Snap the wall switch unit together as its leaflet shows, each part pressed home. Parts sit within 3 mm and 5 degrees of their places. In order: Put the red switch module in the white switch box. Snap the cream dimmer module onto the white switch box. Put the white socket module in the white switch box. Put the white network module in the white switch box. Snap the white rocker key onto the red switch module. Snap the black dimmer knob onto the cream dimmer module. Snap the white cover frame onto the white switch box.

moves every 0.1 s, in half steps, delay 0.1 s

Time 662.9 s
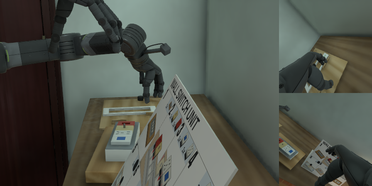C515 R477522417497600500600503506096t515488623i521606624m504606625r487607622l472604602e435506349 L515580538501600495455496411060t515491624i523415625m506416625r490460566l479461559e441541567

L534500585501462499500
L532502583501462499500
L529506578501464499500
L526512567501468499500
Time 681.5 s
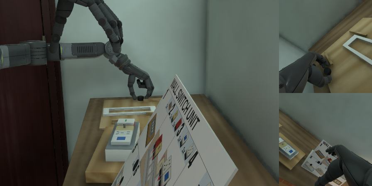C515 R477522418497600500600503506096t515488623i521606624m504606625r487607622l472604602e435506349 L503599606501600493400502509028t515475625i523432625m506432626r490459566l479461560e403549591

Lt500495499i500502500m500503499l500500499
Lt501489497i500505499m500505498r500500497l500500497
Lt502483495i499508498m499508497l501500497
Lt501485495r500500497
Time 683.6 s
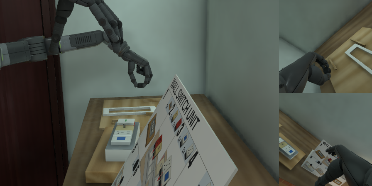C515 R477522418497600500600503506096t515488623i521606624m504606625r487607622l472604602e435506349 L503585602501600493400502509017t515469624i524438625m506437625r490458556l478458551e402546592

L488480400
L487484389
L486484385
L486486382499500501500
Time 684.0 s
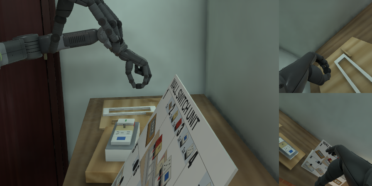C515 R477522417497600500600503506096t515488623i521606624m504606625r487607622l472604602e435507349 L501581582501600494400502509017t515469624i524438625m506437625r490458556l478458551e398544593

L486488382
L484490383
L484488383
L484484386e533492490
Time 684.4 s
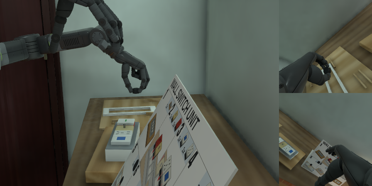C515 R477522418497600500600503506096t515488623i521606624m504606625r487607622l472604602e435507349 L498579557501600494400501509017t515469624i524438625m506437625r490458556l478458551e399544593

L484482383
L484486383
L484490380
L487488383
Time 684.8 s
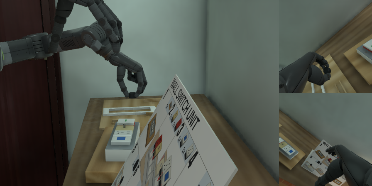C515 R477522418497600500600503506096t515488623i521606624m504606625r487607622l472604602e435507349 L495577533501600493400502509017t515469624i524438625m506437625r490458556l478458551e408543590

L487486383e576490461
L487488386
L486488387501500501500
L484488386
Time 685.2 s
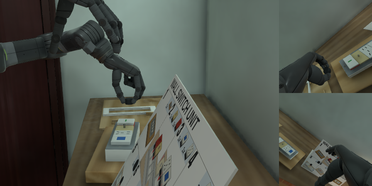C515 R477523417497600500600503506096t515488623i521606624m504606625r487607622l472604602e435507350 L493575509501600493400501508016t515469624i524438625m506437625r490458556l478458551e423542583

L486490390
L486498399e567488432
L489504414
L491512441
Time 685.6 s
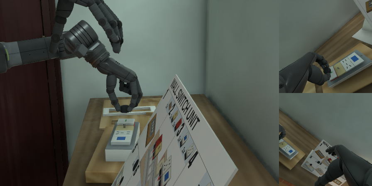C515 R477522417497600500600503506096t515488623i521606624m504606625r487607622l472604602e435507350 L491574487500600494400501509016t515469624i524438625m506437625r490458556l478458551e439540569

L495518463
L499516483
L500510494
L499504499t500485495i499507498m500508498r500499499
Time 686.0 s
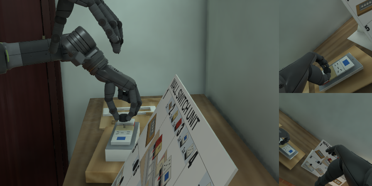C515 R477523417497600500600503506096t515488623i521606624m504606625r487607622l472604602e435507349 L490577480500600494400501508016t515469624i524438625m506437625r490458556l478458551e445541562

hold
hold
hold
hold
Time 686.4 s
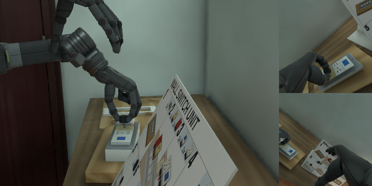C515 R477522417497600500600503506096t515488623i521606624m504606625r487607622l472604602e435507349 L490578480500600494400501509016t515468624i524438625m507436626r490457556l478458551e445541562

L499498501
L499498504
hold
hold
hold
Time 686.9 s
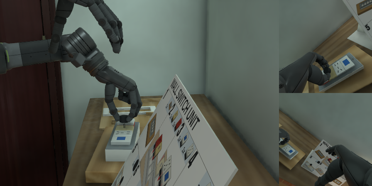C515 R477522417497600500600503506096t515488623i521606624m504606625r487607622l472604602e435507349 L490578480500600494400501509016t515468624i524438625m507436626r490457556l478458551e445541562

hold
hold
Lm499509496
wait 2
L499500499
L499504499
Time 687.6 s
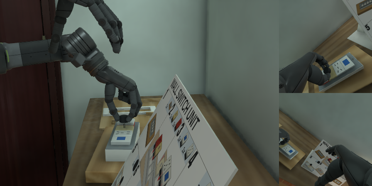C515 R477522417497600500600503506096t515488623i521606624m504606625r487607622l472604602e435507349 L490578480500600494400501509016t515469624i524438625m506436625r490457556l478458551e445541562

L500510500
L499512501
L496514502
L496516502
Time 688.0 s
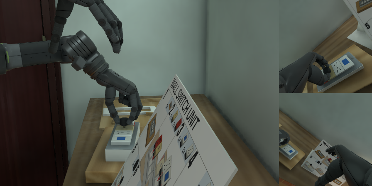C515 R477522417497600500600503506096t515488623i521606624m504606625r487607622l472604602e435507349 L490580480500600494400501509016t514469624i524438625m506437625r490457556l478458551e445542562

L497518500
L497516500
L497514500501500501500
Lt502485496i498506498
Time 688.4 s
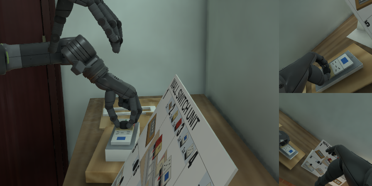C515 R477522417497600500600502506096t515488623i521606624m504606625r487607622l472604602e435507349 L490582480501600494400501509016t514468624i524438625m506436625r490457556l478458551e444544562

hold
hold
hold
L497504503
L499498501
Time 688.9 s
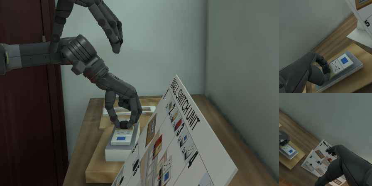C515 R477523417497600500600503506096t515488623i521606624m504606625r487607622l472604602e435507349 L490582480500600494400501509016t514469624i523438625m506437625r490457556l478458551e445544562

L499496501
hold
hold
Lt501492498i500503499m500504499
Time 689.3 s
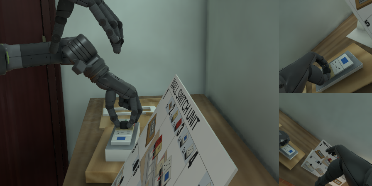C515 R477523417497600500600503506096t515488623i521606624m504606625r487607622l472604602e435507349 L490582480500600495400500509016t515469624i523438625m506437625r490457556l478458551e445544562

L499496501t500501500i500501500m500501500
L499494501i500499500m500499500
Lt500502500i500498500m500499500
L497496500t500502500m500498500
Lt500502500i499498500m500497500
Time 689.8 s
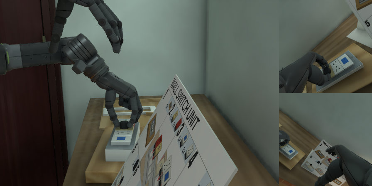C515 R477522417497600500600503506096t515488623i521606624m504606625r487607622l472604602e435507349 L490582480500600495400500509021t515471624i523436625m506435626r490457556l478458551e445544562

Lt500508500i500491500m500492500r500501504l500501502
Lt500513500i500485500m500487500l500502505
Lt500517500i501482500m500484500r500502507l500501504
Lt500518500i500482500m500483500
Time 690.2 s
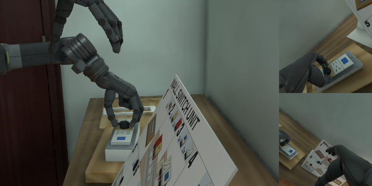C515 R477522417497600500600503506096t515488623i521606624m504606625r487607622l472604602e435507349 L490582480500600495400500509037t514479625i523427625m506427626r490458559l478460553e445544562

Lt501518500i500483500m500482500r500500503l500500502
Lt501515500i500487500m500486500r500500502
Li500492500r500500502
Lr500500502l500500502
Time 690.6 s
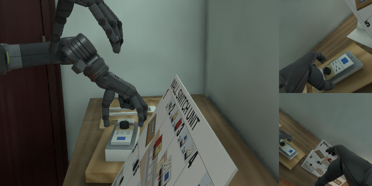C515 R477522417497600500600503506096t515488623i521606624m504606625r487607622l472604602e435507349 L490582480500600495400500509081t515501625i524405625m506405626r490459564l478460557e445544562

Lr500500502
Ll501500501
L499492510500504500500l501501501
L500478527500512500500e477486528
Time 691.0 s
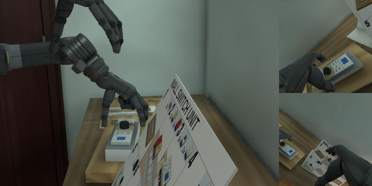C515 R477522417497600500600503506096t515488623i521606624m504606625r487607622l472604602e435507349 L490582480500600495400500509088t515505625i524401625m506402626r490459566l478460559e445544562

L498474547500520500500
L498480565500530500500
L498492577500536500500
L501498582500538500500
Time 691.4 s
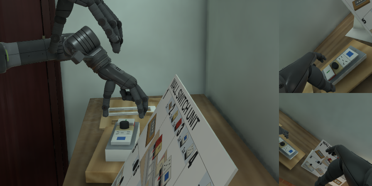C515 R477522417497600500600503506096t515488623i521606624m504606625r487607622l472604602e435506349 L490578491499600495403500526088t515505625i524401625m506402626r490460566l479461559e437542571

L503500581500538500500
L502502578500538500500
L501502576500538500500
L501504576500536500500
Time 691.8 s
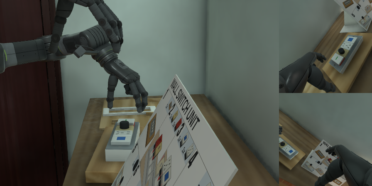C515 R477522417497600500600503506096t515488623i521606624m504606625r487607622l472604602e435507349 L490578508497600496414500551088t515505625i524401625m506402626r490460566l479461559e422544583

L502504578501536499500
L504502579501538499500
L502500578503538500500e476498511
L501498576501538501500e485496508
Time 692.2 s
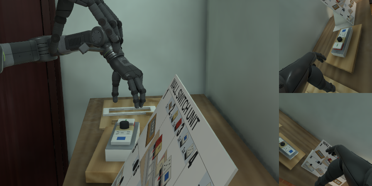C515 R477522417497600500600503506096t515488623i521606624m504606625r487607622l472604602e435507349 L490579525497600497431500572088t515505625i524401625m506402626r490460566l479461559e413545588

L501498576500538500500
L503498581501540499500
L503498581503540500500
L501500579503538500500
